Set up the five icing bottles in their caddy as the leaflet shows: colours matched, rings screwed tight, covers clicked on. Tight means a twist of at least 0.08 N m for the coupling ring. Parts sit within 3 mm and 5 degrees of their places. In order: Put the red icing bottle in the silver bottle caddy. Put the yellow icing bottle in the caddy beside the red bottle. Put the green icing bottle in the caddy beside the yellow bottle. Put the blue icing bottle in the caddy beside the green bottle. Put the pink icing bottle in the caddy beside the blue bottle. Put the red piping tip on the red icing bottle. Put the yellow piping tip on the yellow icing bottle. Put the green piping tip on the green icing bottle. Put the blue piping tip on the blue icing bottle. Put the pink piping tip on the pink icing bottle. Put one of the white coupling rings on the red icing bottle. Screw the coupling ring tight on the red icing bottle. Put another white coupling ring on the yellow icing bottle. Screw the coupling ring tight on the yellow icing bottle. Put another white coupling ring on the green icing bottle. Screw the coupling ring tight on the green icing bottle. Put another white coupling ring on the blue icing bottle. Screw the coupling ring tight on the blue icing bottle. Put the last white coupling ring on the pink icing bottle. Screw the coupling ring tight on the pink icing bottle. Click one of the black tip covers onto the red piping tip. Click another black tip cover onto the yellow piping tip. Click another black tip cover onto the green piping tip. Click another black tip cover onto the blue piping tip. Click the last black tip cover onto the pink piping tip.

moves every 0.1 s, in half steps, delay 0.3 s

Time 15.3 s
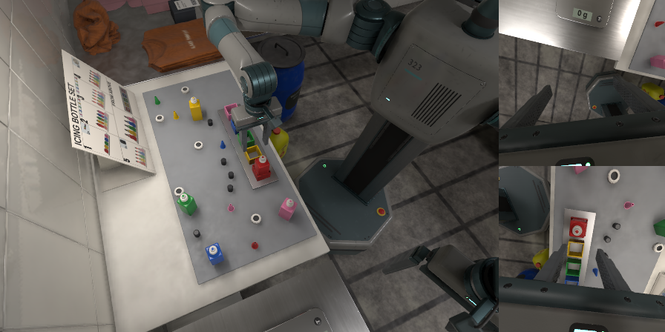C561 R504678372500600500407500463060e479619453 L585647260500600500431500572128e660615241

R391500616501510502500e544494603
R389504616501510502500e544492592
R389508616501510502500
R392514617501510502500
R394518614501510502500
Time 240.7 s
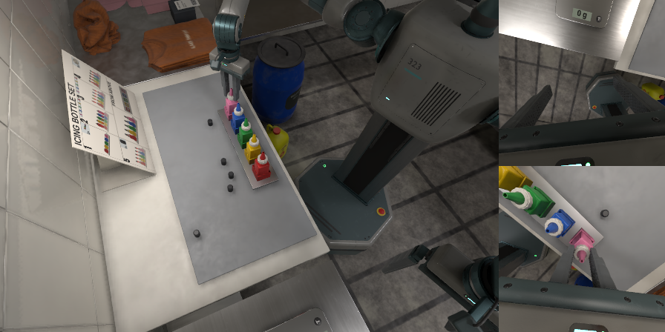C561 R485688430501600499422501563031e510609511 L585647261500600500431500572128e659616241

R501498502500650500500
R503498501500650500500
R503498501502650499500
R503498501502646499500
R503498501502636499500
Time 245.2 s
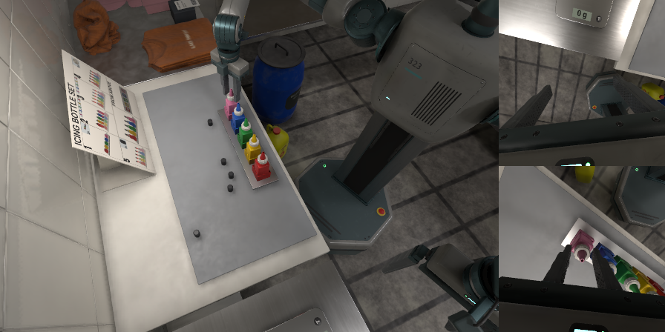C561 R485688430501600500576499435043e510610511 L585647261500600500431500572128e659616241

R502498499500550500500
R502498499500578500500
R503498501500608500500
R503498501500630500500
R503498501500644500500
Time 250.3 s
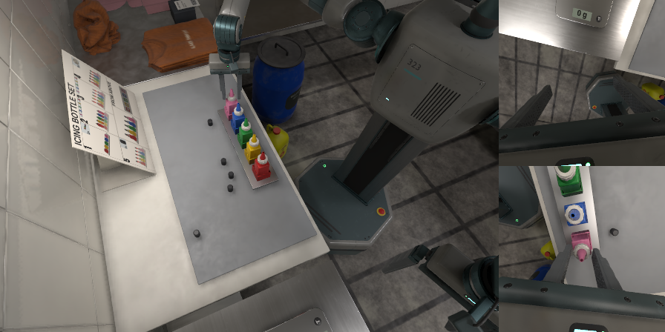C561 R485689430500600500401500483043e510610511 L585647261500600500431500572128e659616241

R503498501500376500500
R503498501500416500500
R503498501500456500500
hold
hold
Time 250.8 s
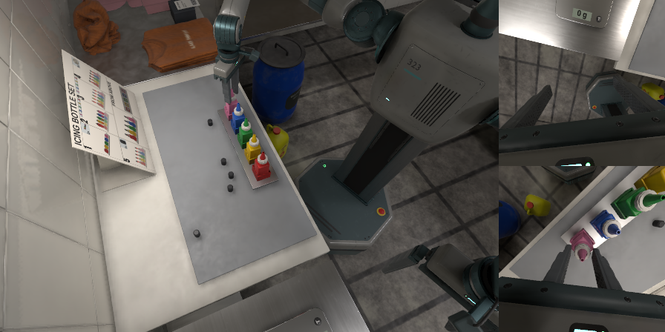C561 R485689430500600500463500407043e510609511 L585647261500600500431500572128e659616241

hold
R504498498500510500480
R504498498500524500500
R503498501500550500500
R503498501500578500500
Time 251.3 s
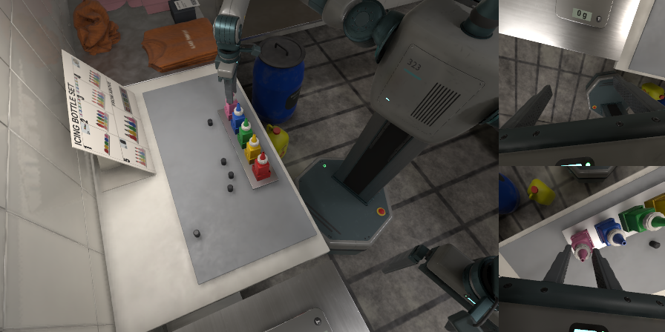C561 R485689430500600500481500402043e510609511 L585647261500600500431500572128e659616241

R503498501500608500500
R503498501500630500500
R503498501500644500500
R503498501500650500500
R503498501500650500500
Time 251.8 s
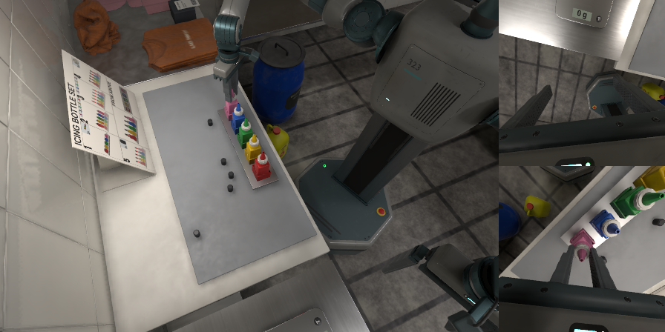C561 R485689430500600500446500416031e510609511 L585647261500600500431500572128e659616241

R502498499500650500500
R502498499500650500500e495514498
R503498501500652500500
R503498501501652502500
R503498501503652501500
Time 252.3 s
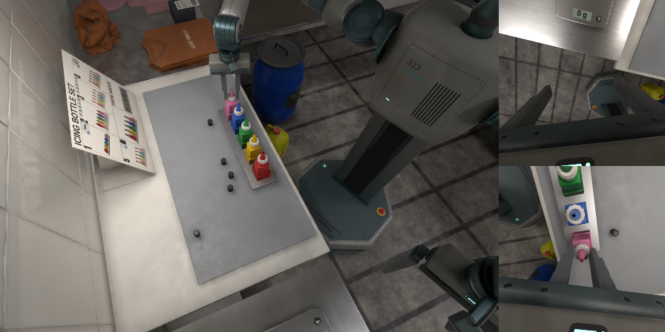C561 R485689430501600500400501503031e510609511 L585647261500600500431500572128e659616241

R503498501503650501500
R501498502500650500500
R501498502500646500500
R501498502500634500500
R501498502502622499500
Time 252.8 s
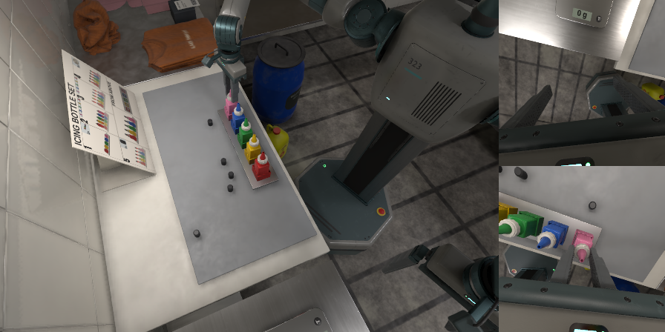C561 R485689430500600500454500589031e510610511 L585647261500600500431500572128e659616241

R502498504502616499500
R502498504502606499500
R504498503502592499500
R504498503502568499500
R503498501502540499500
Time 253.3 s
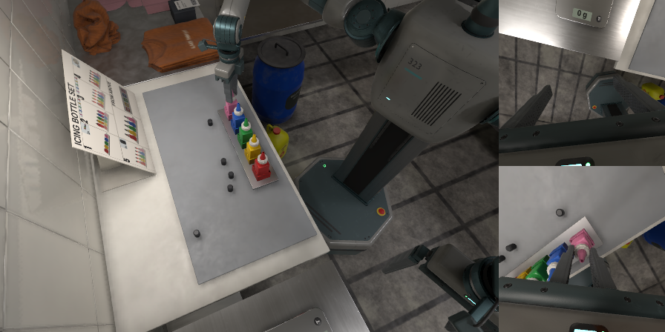C561 R485689430500600499544501590032e510610511 L585647261500600500431500572128e659616241

R503498501
R503498501500508500500
hold
hold
R504498503501504502519
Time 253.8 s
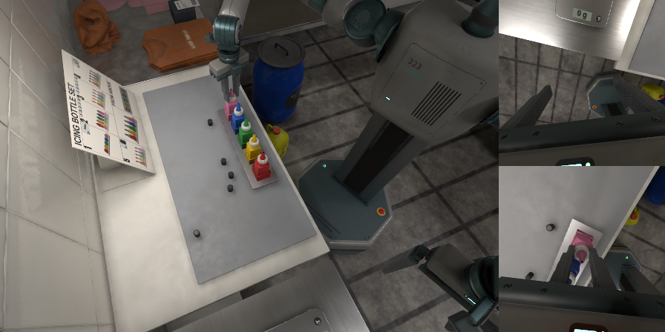C561 R485689430500600500578500563031e510610511 L585647261500600500431500572128e659616241

hold
hold
hold
R502496499500500500500
R502476499500498500500
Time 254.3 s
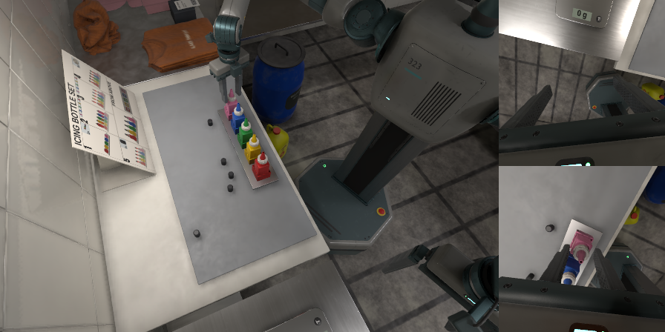C561 R485689430500600500579500562050e510610511 L585647261500600500431500572128e659616241

R502452499500496500500
R500416496
R500392487500496500500
R497396457500492500500
R496422420500484500500
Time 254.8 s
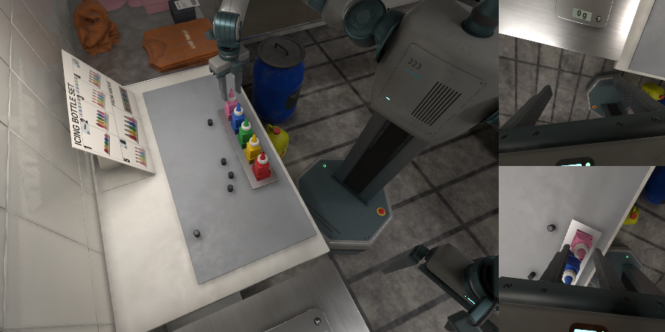C561 R485685430500600500578500562050e510609511 L585647261500600500431500572128e659616241

R491468383500476500500
R487508356500468500500e394624345
R485544346502464499500e406602339
R487566347502462499500e424570348
R489582355501464502500
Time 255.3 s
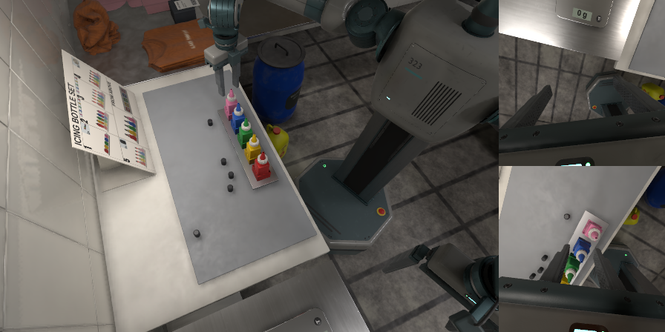C561 R484670417500600499572501569050e501620501 L585647261500600500431500572128e659616241

R491596363499468503500
R491612378499474503500
R493622395498478501500
R494614426
R498594454498492501500
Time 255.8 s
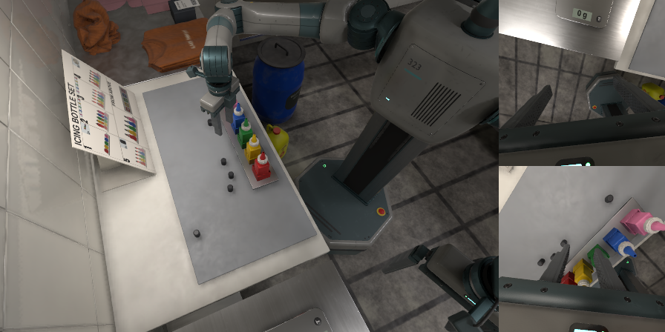C561 R480685387501600500553499585050e486637471 L585647261500600500431500572128e659616241

R501560478
R501530493
hold
hold
hold
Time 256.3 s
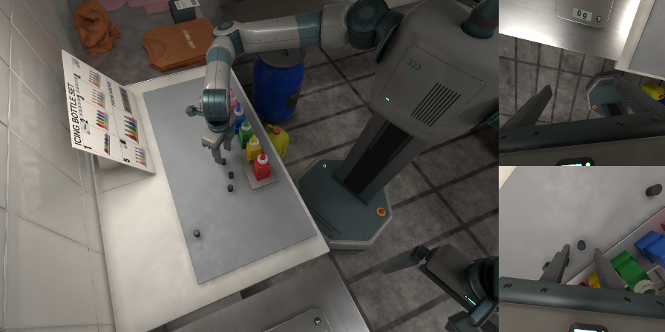C561 R479704374501600501546499589050e485649458 L585647261500600500431500572128e659616241

hold
R498514501499500503488
R496530500
R496544502
R498546501
R501540502
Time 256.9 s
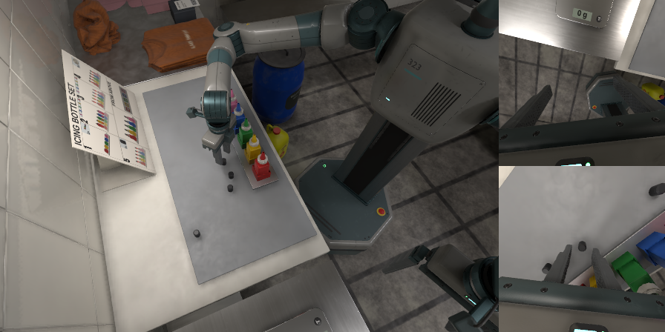C561 R479706374500600500546500589038e485650458 L585647261500600500431500572128e659616241

R502530499
R503518501
hold
hold
hold
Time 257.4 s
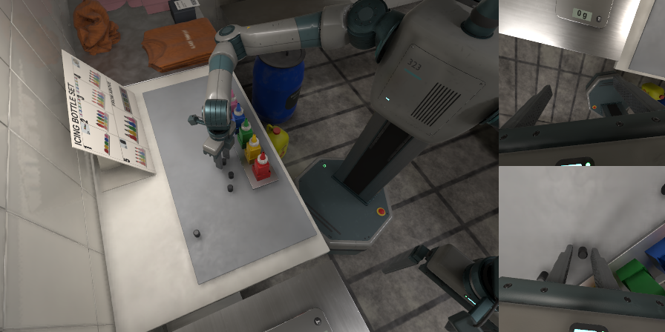C561 R478714374500600500546500589038e487653459 L585647261500600500431500572128e659616241

hold
R500498500500500500474
hold
hold
hold
R503486501
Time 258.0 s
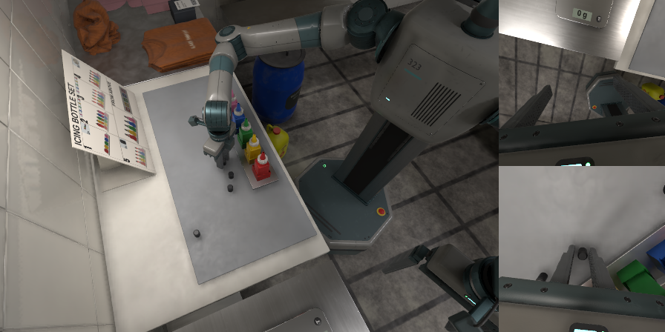C561 R478715374500600500546500589018e487654459 L585647261500600500431500572128e659616241

R505460502
R513422499
R524382495e481454483
R545360488e472428473
R566352480e467406463
R589358473e465388454
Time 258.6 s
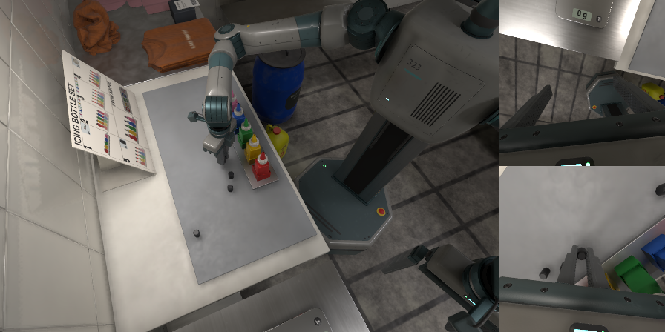C561 R479708374499600499546501589018e486652459 L585647261500600500431500572128e659616241

R608368467501500497500e468382442
R620390463e475388428
R628416462e481412418
R614452466e486434429
R586492475e493464443
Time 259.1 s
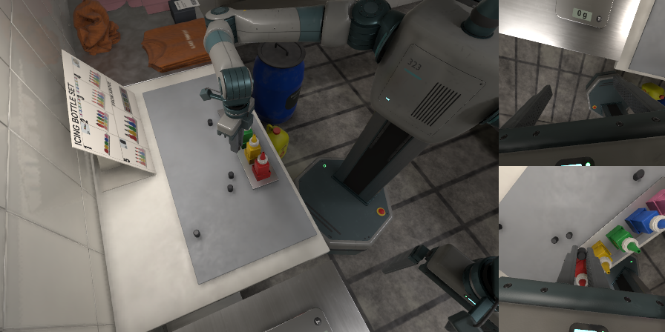C561 R494680369499600499546501589018e480633452 L585647261500600500431500572128e659616241

R551516487e498486468
R526518494
hold
hold
R503500501
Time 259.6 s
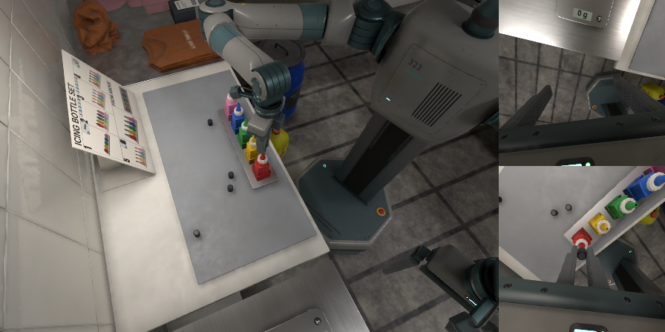C561 R512674363499600500546500589018e478621440 L585647260500600500431500572128e659616241

hold
R503502501
R500514500
R500528500
R497534499
R500534500
R500528500
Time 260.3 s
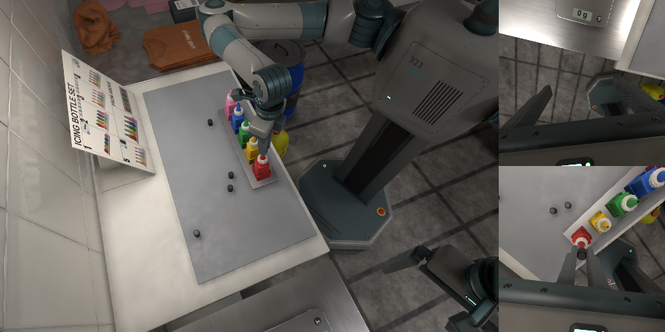C561 R513675363500600500546500589018e478621439 L585647260500600500431500572128e660615241

R503524501
hold
hold
hold
hold
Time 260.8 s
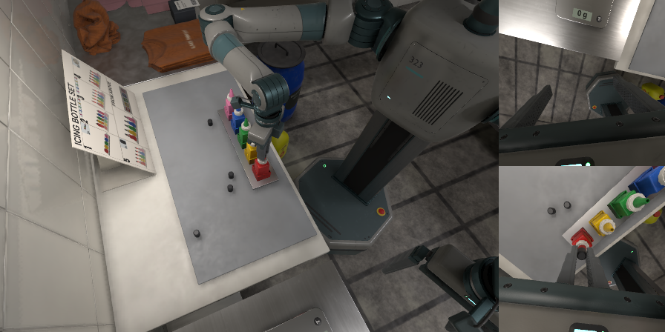C561 R512682363500600500546500589018e478625440 L585647260500600500431500572128e660615241

R500500500500500500500
hold
hold
hold
R501498502
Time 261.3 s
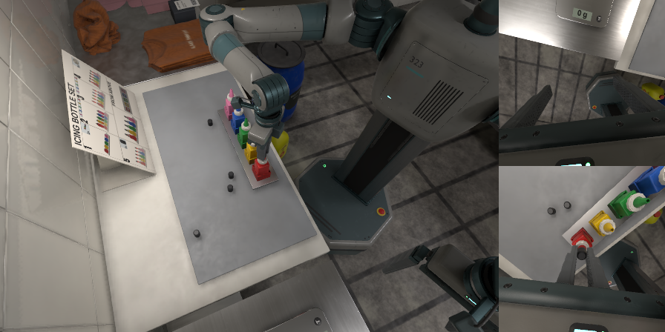C561 R513682363500600500546500589018e478625440 L585647261500600500431500572128e660615241

hold
hold
hold
R503498501500500500520
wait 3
R501494502
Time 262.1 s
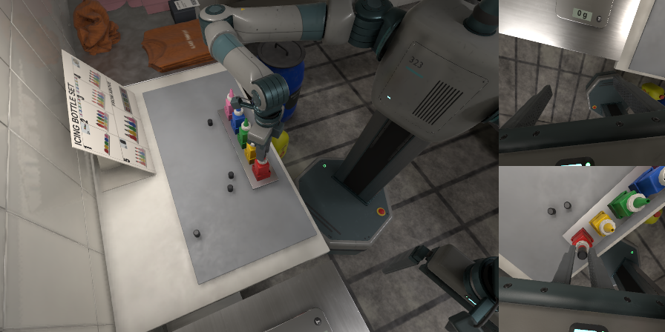C561 R512682363500600500546500589038e478625440 L585647260500600500431500572128e660615241

R504474503
R502452504500496500500
R489434501500484500500
R473434499500468500500
R454460497500442500500
R440494495500418500500
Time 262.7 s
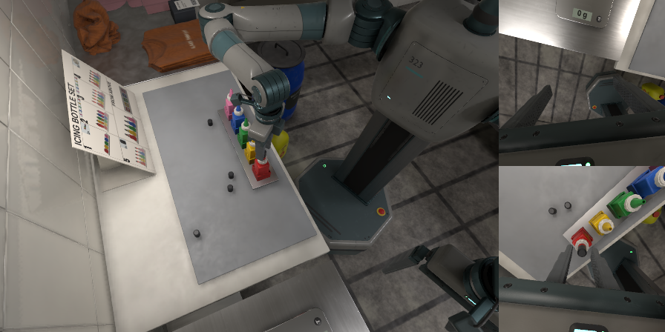C561 R512678363500600500545500589038e478623440 L585647260500600500431500572128e660615241

R432532497500398500500
R427560495500388500500
R423586496499382503500e505538520
R424606494499384503500e505540515
R431620495499402503500
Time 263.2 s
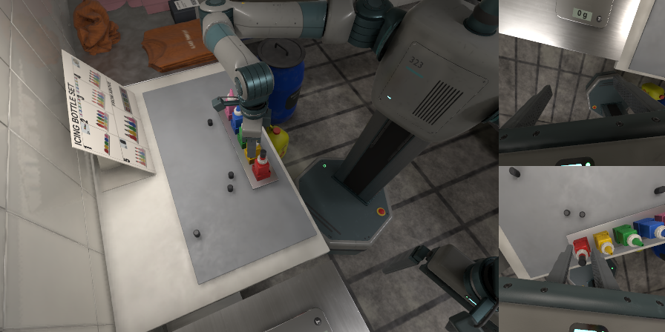C561 R502674362501600500498500600038e478621442 L585647260500600500431500572128e660615241

R443624496499426503500
R464608499498456501500
R480584500498478501500
R494550501
hold
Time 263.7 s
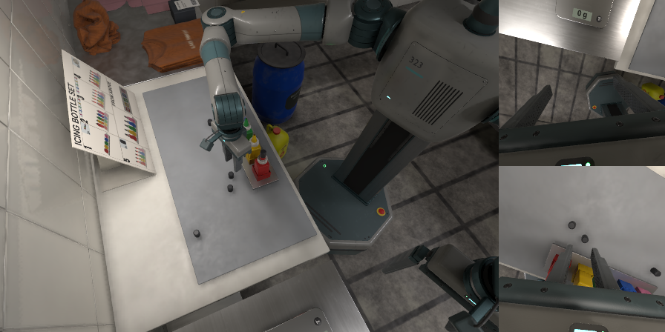C561 R488696360501600501435500576038e479629445 L585647261500600500431500572128e660615241

R503506501499498503500
R503500501
hold
hold
R500516500
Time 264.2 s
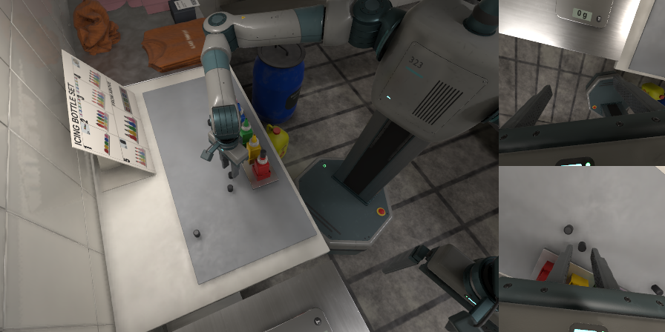C561 R486705360500600500430500571038e480634445 L585647261500600500431500572128e660615241

R499532498
R499544498
R499544498
R500538500
R503530501
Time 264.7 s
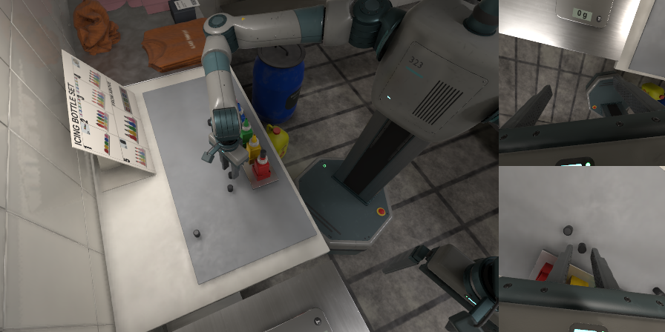C561 R486708360500600500430500571038e480635445 L585647261500600500431500572128e660615241

R503518501
hold
hold
hold
hold
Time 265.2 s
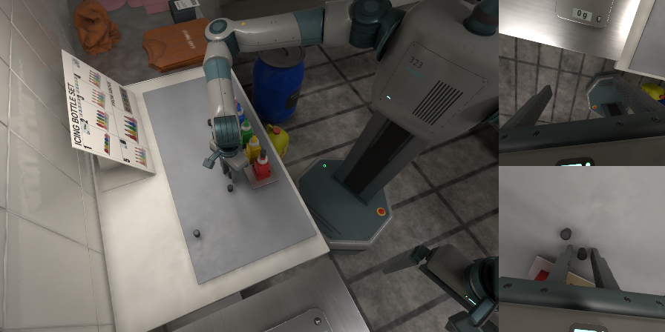C561 R486715360500600500430500571038e481639445 L585647261500600500431500572128e660615241

R500498500500500500474
hold
hold
hold
R504486503
R506464504
